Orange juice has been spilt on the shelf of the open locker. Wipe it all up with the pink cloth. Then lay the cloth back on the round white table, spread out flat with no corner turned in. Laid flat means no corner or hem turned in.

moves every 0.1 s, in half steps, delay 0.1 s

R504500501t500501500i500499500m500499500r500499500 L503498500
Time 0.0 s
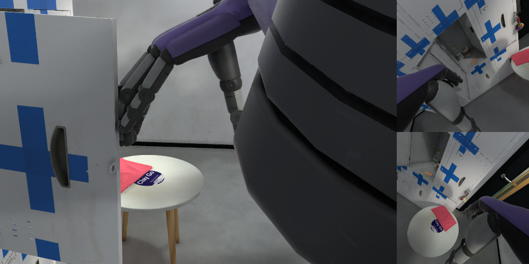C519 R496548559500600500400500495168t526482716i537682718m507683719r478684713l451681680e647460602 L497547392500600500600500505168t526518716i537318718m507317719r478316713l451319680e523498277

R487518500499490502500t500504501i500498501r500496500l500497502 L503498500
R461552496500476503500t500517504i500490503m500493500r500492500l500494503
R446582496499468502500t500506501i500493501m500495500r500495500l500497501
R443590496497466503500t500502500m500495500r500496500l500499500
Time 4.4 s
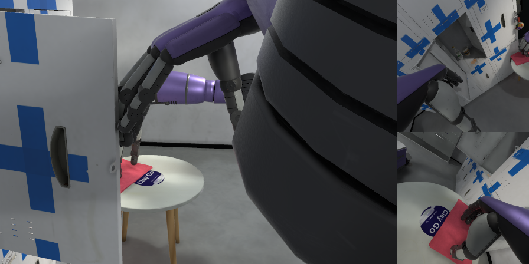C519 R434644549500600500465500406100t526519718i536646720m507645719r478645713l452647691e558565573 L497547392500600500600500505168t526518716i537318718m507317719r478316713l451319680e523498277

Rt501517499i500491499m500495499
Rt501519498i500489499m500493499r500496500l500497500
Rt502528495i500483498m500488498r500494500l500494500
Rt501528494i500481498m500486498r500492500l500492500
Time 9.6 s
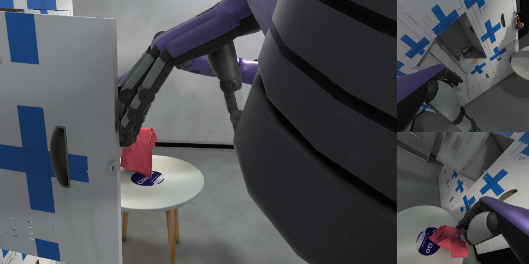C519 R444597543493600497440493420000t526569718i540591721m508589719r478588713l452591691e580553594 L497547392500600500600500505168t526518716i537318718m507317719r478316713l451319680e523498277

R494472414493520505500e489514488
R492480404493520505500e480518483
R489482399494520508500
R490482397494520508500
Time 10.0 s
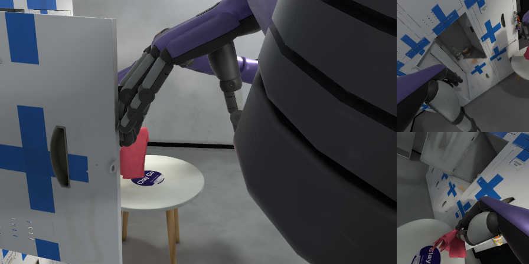C519 R442593523490599496427490432000t526569718i540591721m508589719r478588713l452591691e579555593 L497547392500600500600500505168t526518716i537318718m507317719r478316713l451319680e523498277

R490480397494520508500
R490480397494520510500
R489486396494520510500
R487488397494518508500
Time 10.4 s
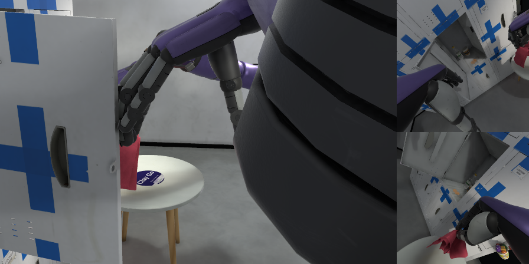C519 R438590501484599495417484446000t525570718i540591721m508589719r478588713l452591691e574560587 L497547392500600500600500505168t526518716i537318718m507317719r478316713l451319680e523498277

R489488396495518506500
R487486397496518507500
R486486396495520509500
R486490396495520509500
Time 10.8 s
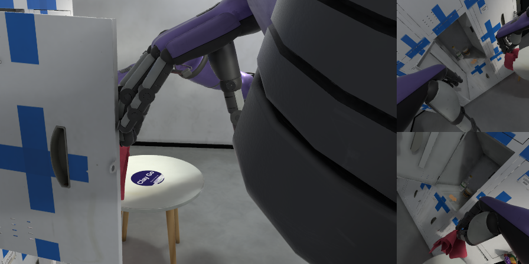C519 R435587479480598494410479461000t525570718i540591721m508589719r478588713l452591691e563568574 L497547392500600500600500505168t526518716i537318718m507317719r478316713l451319680e523498277

R487492395496518507500
R484490395496518507500
R484490395498518506500m500491495
R484492395498518506500t505538484
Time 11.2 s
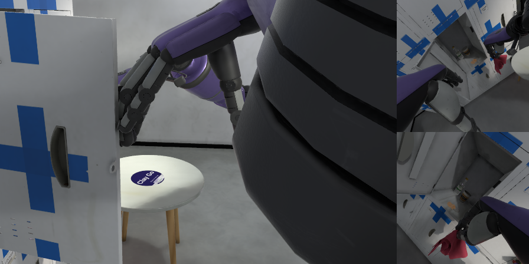C519 R431586457475597494406475476000t525570718i540591721m507589719r478588713l452591691e550577555 L497547392500600500600500505168t526518716i537318718m507317719r478316713l451319680e523498277

R484492395499520507500e444524392
R486492402499518507500e452518399
R493492437500510506500e472512434
R498496477500502503500
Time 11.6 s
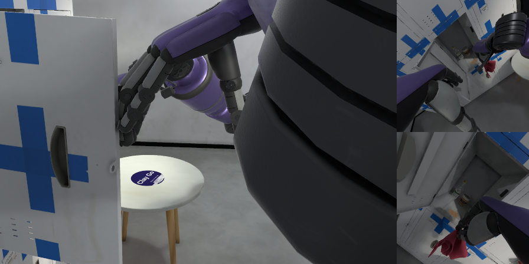C519 R428585438472596497405471489000t525570718i540591721m507589719r478588713l452591691e540580536 L497547392500600500600500505168t526518716i537318718m507317719r478316713l451319680e523498277

hold
R502500501
hold
hold
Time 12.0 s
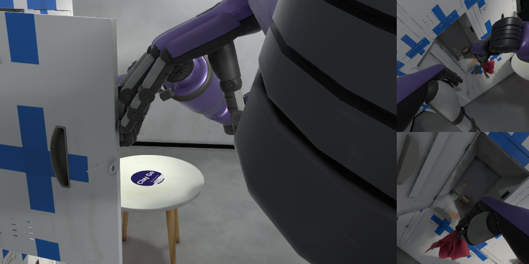C519 R428585438471596497405471488000t525570718i540591721m507589719r478588713l452591691e541580536 L497547392500600500600500505168t526518716i537318718m507317719r478316713l451319680e523498277

R503498503
hold
R502500501
hold
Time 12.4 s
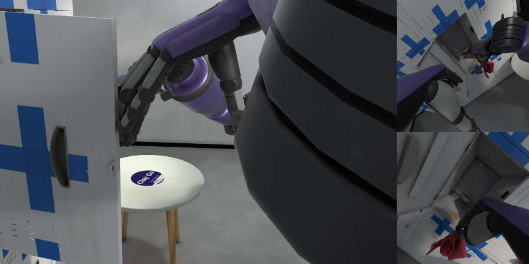C519 R428585438471596497405471488000t525570718i540591721m507589719r478588713l452591691e541580537 L497547392500600500600500505168t526518716i537318718m507317719r478316713l451319680e523498277

hold
hold
hold
hold
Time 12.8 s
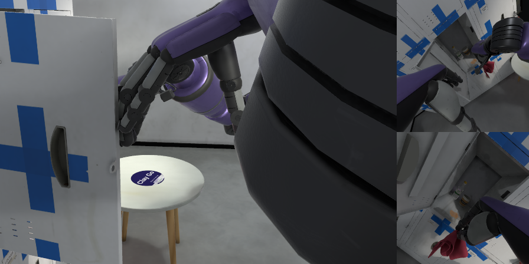C519 R428585438471596497405471488000t525570718i540591721m507589719r478588713l452591691e541580537 L497547392500600500600500505168t526518716i537318718m507317719r478316713l451319680e523498277

hold
hold
hold
hold
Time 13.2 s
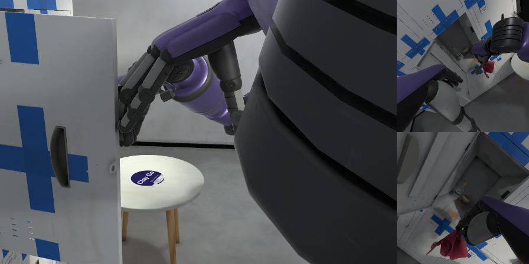C519 R428585438471596497405471488000t525570718i540591721m507589719r478588713l452591691e541580537 L497547392500600500600500505168t526518716i537318718m507317719r478316713l451319680e523498277

hold
hold
hold
hold
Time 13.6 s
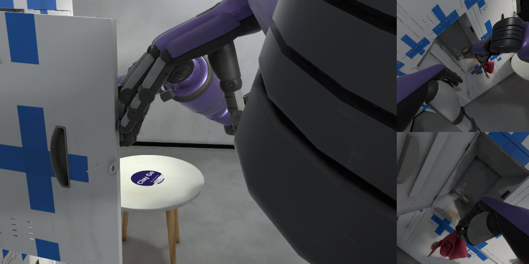C519 R428585438471596497405471488000t525570718i540591721m507589719r478588713l452591691e541580537 L497547392500600500600500505168t526518716i537318718m507317719r478316713l451319680e523498277

hold
R463500476
R424504454
R408514451
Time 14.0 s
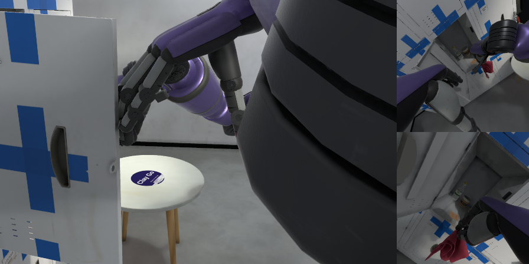C519 R420586433472596497405472488000t525570718i540591721m507589719r478588713l452591691e537579530 L497547392500600500600500505168t526518716i537318718m507317719r478316713l451319680e523498277

R410516463e465486442
R413522479e478492458
R413530489e487500463
R419536497e494506466
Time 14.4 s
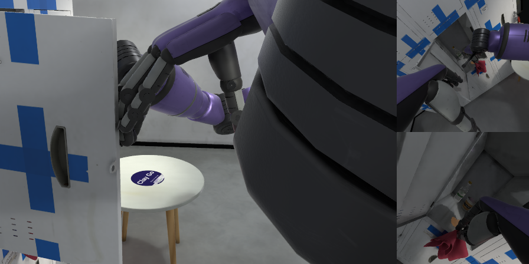C519 R401592428475597498404475487000t525570718i540591721m507589719r478588713l452591691e529573519 L497547392500600500600500505168t526518716i537318718m507317719r478316713l451319680e523498277

R429536497e497508469
R448536500e502514476
R462538499e507518480
R466532500
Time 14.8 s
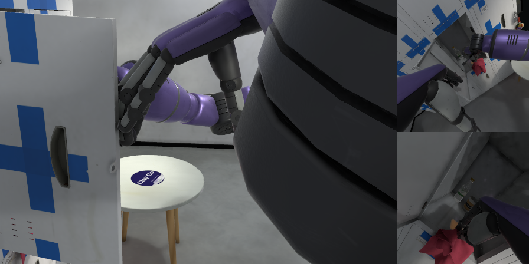C519 R388601427474597497404474487000t525570718i540591721m507589719r478588713l452591691e527572513 L497547392500600500600500505168t526518716i537318718m507317719r478316713l451319680e523498277

R464522499
R459510499
R452502498
R449504499
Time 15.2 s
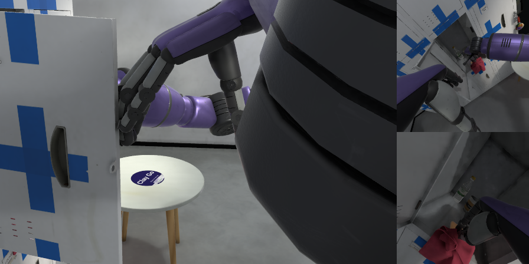C519 R378604427473596497405473488000t525570718i540591721m507589719r478588713l452591691e525570508 L497547392500600500600500505168t526518716i537318718m507317719r478316713l451319680e523498277

R449502499
R449502499
R448504500
R448502500
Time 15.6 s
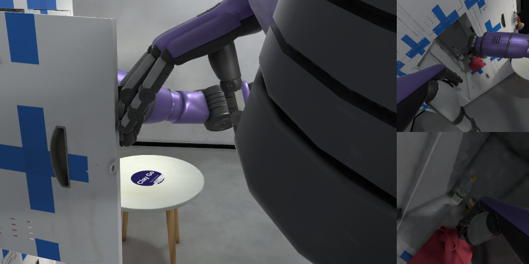C519 R366604426474597497404474487000t525570718i540591721m507589719r478588713l452591691e520562500 L497547392500600500600500505168t526518716i537318718m507317719r478316713l451319680e523498277

R450502497
R462504489
R478502476
R497502469
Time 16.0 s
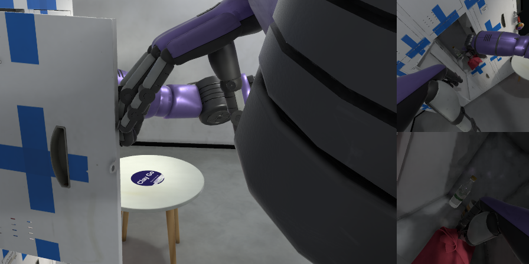C519 R358604423474597496404474487000t525570718i540591721m507589719r478588713l452591691e516555491 L497547392500600500600500505168t526518716i537318718m507317719r478316713l451319680e523498277

R512504468e504508477
R532504480
R549502495
R557504501
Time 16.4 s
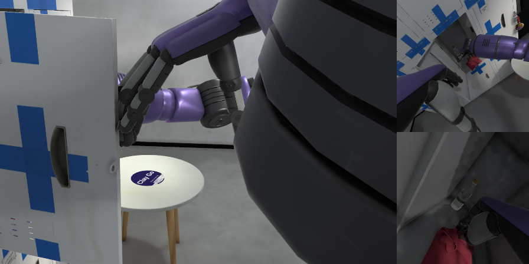C519 R363603419470595497405470489000t525570718i540591721m507589719r478588713l452591691e519562494 L497547392500600500600500505168t526518716i537318718m507317719r478316713l451319680e523498277

R556504503
R553504503
R545504506
R522504514
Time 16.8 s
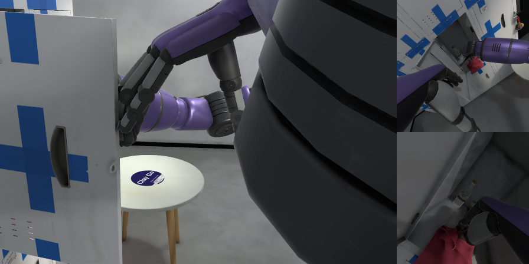C519 R374603420468595496406468489000t525570718i540591721m507589719r478588713l452591691e524570502 L497547392500600500600500505168t526518716i537318718m507317719r478316713l451319680e523498276

R496504520
R471504512
R456502502
R449502496e473454445
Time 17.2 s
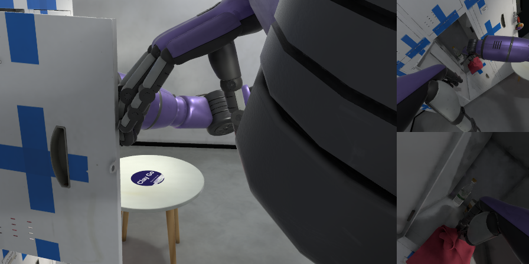C519 R369604422472596496405472488000t525570718i540591721m507589719r478588713l452591691e521566500 L497547392500600500600500505168t526518716i537318718m507317719r478316713l451319680e523498277

R449502496e476458445
R452502498e481464445
R459504502
R484502513
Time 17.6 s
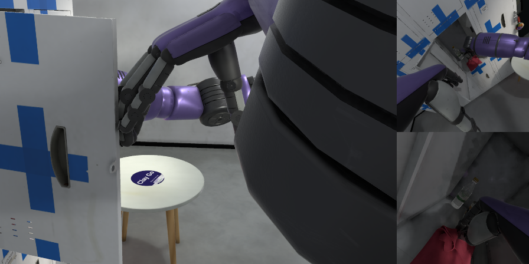C519 R359604421474597497404474487000t525570718i540591721m507589719r478588713l452591691e516555490 L497547392500600500600500505168t526518716i537318718m507317719r478316713l451319680e523498277

R512502520
R537504518
R553504506
R561504499
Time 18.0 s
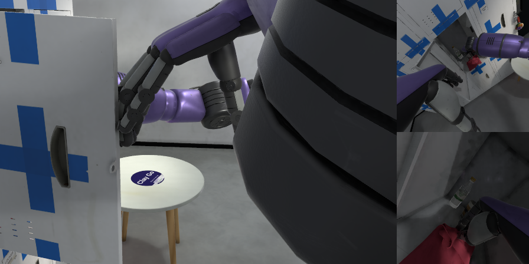C519 R365603424470595496405469489000t525570718i540591721m507589719r478588713l452591691e520564499 L497547392500600500600500505168t526518716i537318718m507317719r478316713l451319680e523498277

R559504498
R559504498e513518516
R559504498e510514516
R558498499
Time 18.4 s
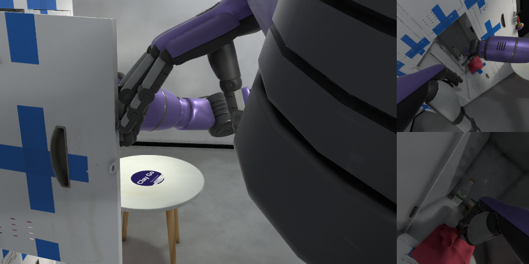C519 R378603424468595496406467489000t525570718i540591721m507589719r478588713l452591691e526572508 L497547392500600500600500505168t526518716i537318718m507317719r478316713l451319680e523498276

R557492498
R552468500
R550446503
R555440510
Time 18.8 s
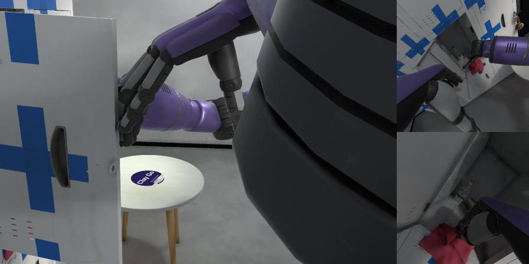C519 R389597424468595496406468489000t525570718i540591721m507589719r478588713l452591691e529575514 L497547392500600500600500505168t526518716i537318718m507317719r478316713l451319680e523498277

R564450520e502490528
R578466535e515502544
R587476545e526510553
R594482550e530514557
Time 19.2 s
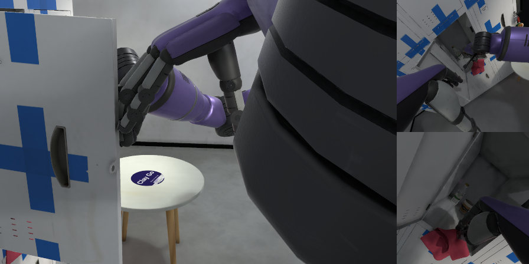C519 R406589431468595496406467489000t525570718i540591721m507589719r478588713l452591691e534577525 L497547392500600500600500505168t526518716i537318718m507317719r478316713l451319680e523498276

R592482552e529510556
R594484550e528506553
R586484547e525500548
R554488530
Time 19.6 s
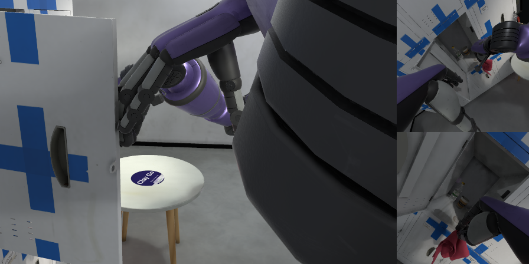C519 R425585442467594495406467489000t525570718i540591721m507589719r478588713l452591691e543581540 L497547392500600500600500505168t526518716i537318718m507317719r478316713l451319680e523498276

R518496510
hold
R501500498
hold
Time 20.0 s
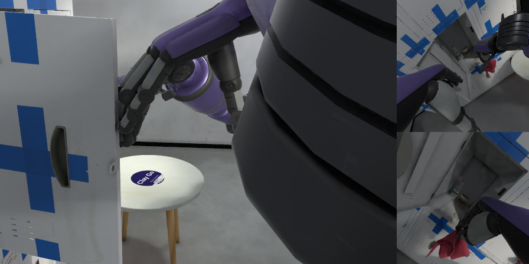C519 R428585443470595496405470488000t525570718i540591721m507589719r478588713l452591691e543580541 L497547392500600500600500505168t526518716i537318718m507317719r478316713l451319680e523498277

hold
hold
hold
hold
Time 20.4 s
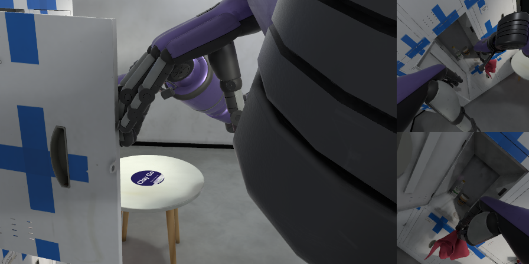C519 R428585443471596497405471488000t525570718i540591721m507589719r478588713l452591691e543580541 L497547392500600500600500505168t526518716i537318718m507317719r478316713l451319680e523498277

hold
hold
hold
hold
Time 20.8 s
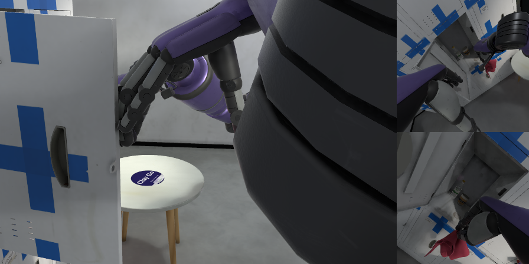C519 R428585443471596497405471488000t525570718i540591721m507589719r478588713l452591691e543580541 L497547392500600500600500505168t526518716i537318718m507317719r478316713l451319680e523498277

hold
hold
hold
hold
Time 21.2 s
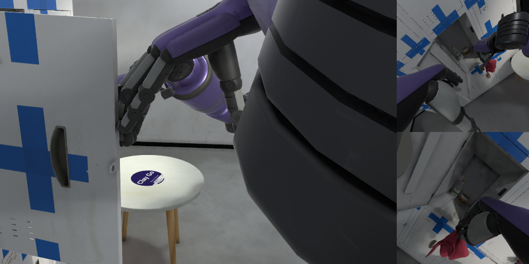C519 R428585443471596497405471488000t525570718i540591721m507589719r478588713l452591691e543580541 L497547392500600500600500505168t526518716i537318718m507317719r478316713l451319680e523498277

R513502543503490497500
R527506586504478493500
R532506611501474493500
R533508607499474492500e564472604
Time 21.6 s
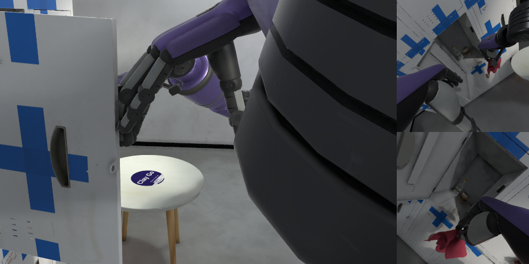C519 R432587458475597496407474475000t525570718i540591721m507589719r478588713l452591691e551576556 L497547392500600500600500505168t526518716i537318718m507317719r478316713l451319680e523498277

R533510604502476491500e560464593
R532508608503478490500
R533508607503476490500
R531508605503476490500
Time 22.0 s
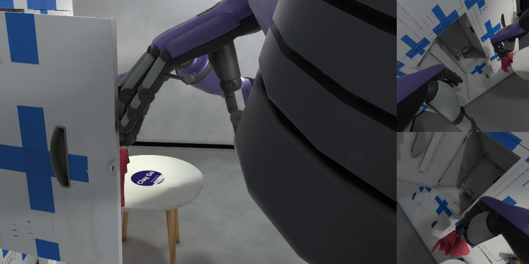C519 R439589480481598495412481456000t525570718i540591721m507589719r478588713l452591691e565567577 L497547392500600500600500505168t526518716i537318718m507317719r478316713l451319680e523498276

R531510605502478488500
R531508605503478490500
R533508607505478488500
R531510605505478488500
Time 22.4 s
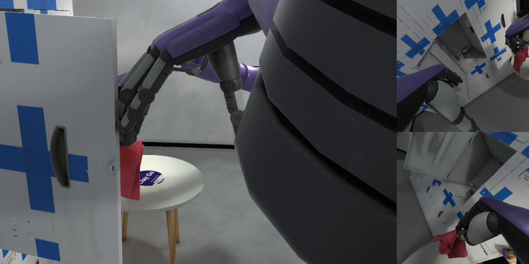C519 R446592502488599495421487440000t525570718i540591721m507589719r478588713l452591691e578558590 L497547392500600500600500505168t526518716i537318718m507317719r478316713l451319680e523498276

R531510605505478488500
R533512607505478488500
R531510605506478490500
R533512604508478488500
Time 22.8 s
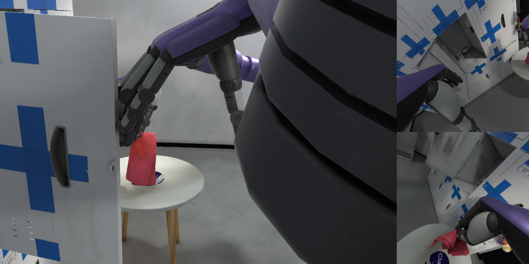C519 R453594524493600497433493426000t525570718i540591721m507589719r478588713l452591691e586551597 L497547392500600500600500505168t526518716i537318718m507317719r478316713l451319680e523498276

R535520595508480488500
R534532584506484490500
R533550570504492493500
R533562557502498494500
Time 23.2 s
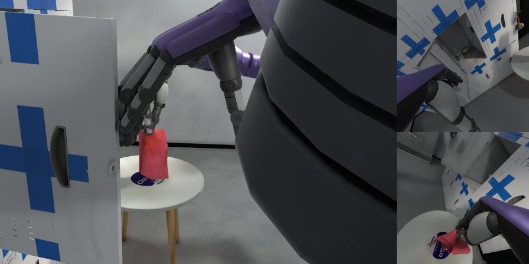C519 R460601542498600498443497418000t525570718i540591721m507589719r478588713l452591691e592548600 L497547392500600500600500505168t526518716i537318718m507317719r478316713l451319680e523498276

R535572548
R535570545
R536566547e517506504
R537558549
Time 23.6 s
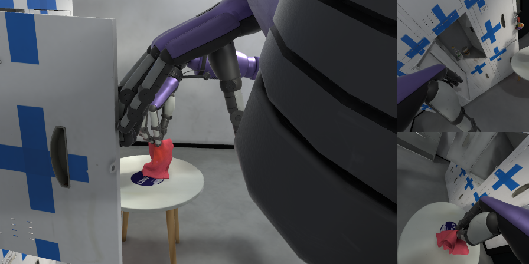C519 R467616552499600499443499418000t525570718i540591721m507589719r478588713l452591691e601547604 L497547392500600500600500505168t526518716i537318718m507317719r478316713l451319680e523498276

R538548551
R540536552
R543528555
R541526553
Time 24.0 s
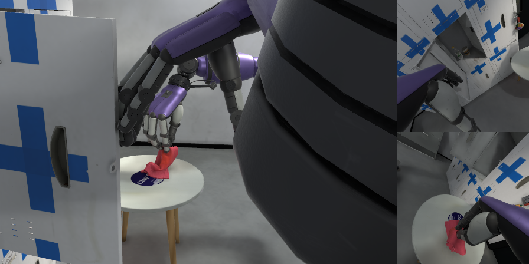C519 R474625563499600499443498418000t525570718i540591721m507589719r478588713l452591691e610541608 L497547392500600500600500505168t526518716i537318718m507317719r478316713l451319680e523498277

R532532543
R522540527
R509546508
R499546492
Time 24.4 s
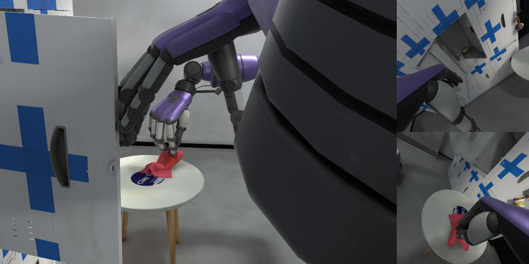C519 R479634569499600499442498418000t525570718i540591721m507589719r478588713l452591691e613541608 L497547392500600500600500505168t526518716i537318718m507317719r478316713l451319680e523498277

R492538485
R491530482t505537485i495477491m501491496
R492520485t504528489i495484493m501495497r500503500l500503500
R495514488t503512496i497495497m500501499r500505500l500506500
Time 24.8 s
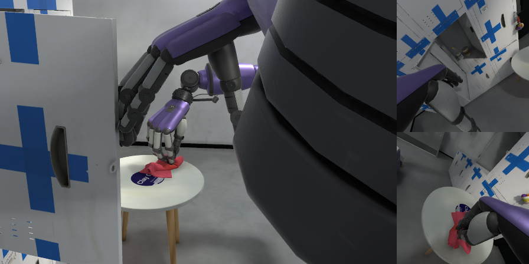C519 R477641566501600499443500418000t524570718i538591721m507589718r478589713l452592691e609548606 L497547392500600500600500505168t526518716i537318718m507317719r478316713l451319680e523498277

R498508493t502492500i498509500m500513501r500515500l499512500
Rt502497500i499502498m500505501r500506500l500506500
R503504500t503489501i499511498m500512501r500510500l500510500
R503500500t502493501i500509499m500507501r500502500l501504500
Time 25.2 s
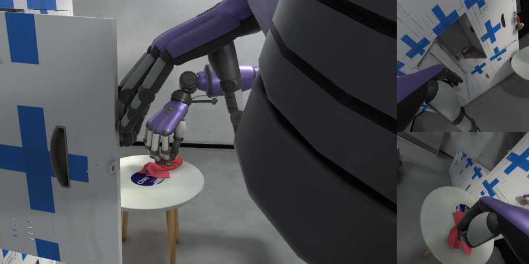C519 R476642565500600500443500418006t526566717i536597718m507598719r478600713l452603691e609549605 L497547392500600500600500505168t526518716i537318718m507317719r478316713l451319680e523498277

R501490498t502484500i500518499m500516500r500510500l500511500
R500478497t500480499i500525499m500522499r500514500l501514500
R498458493t499485500i500526499m500524499r500514500l500514500e480500496
R495444488t499493500i500510501m500508500r500511500l500510500
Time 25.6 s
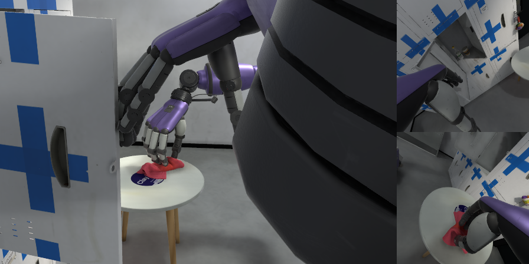C519 R475637564500600499443500418055t527544717i536625717m507624718r478616713l453619691e609547606 L497547392500600500600500505168t526518716i537318718m507317719r478316713l451319680e523498277

R485444477496500505500i500496502m500497501
R476454464487500510500t500501500i500492502m500493501
R468466452481500513500
R466474447478500513500i500498500
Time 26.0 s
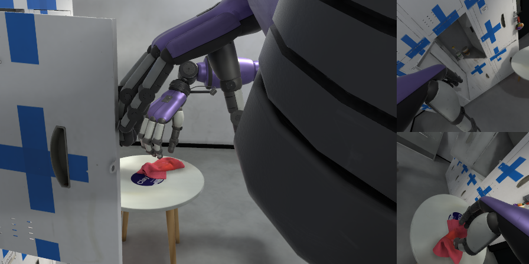C519 R470627556494600492443490418051t526543717i536621719m507621719r478621713l452624691e608547606 L497547392500600500600500505168t526518716i537318718m507317719r478316713l451319680e523498277

R477482465485500511500
R493494486493500505500
hold
hold
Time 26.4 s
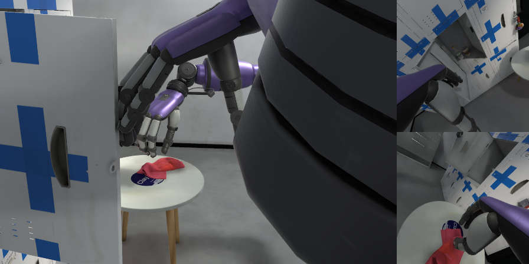C519 R466625551490599486444483419050t526544717i536620719m507620719r478622713l452624691e607551604 L497547392500600500600500505168t526518716i537318718m507317719r478316713l451319680e523498277

R491516464495500503500
R480532428493500505500
R478548418493500505500e466566463
R480544434494502508500
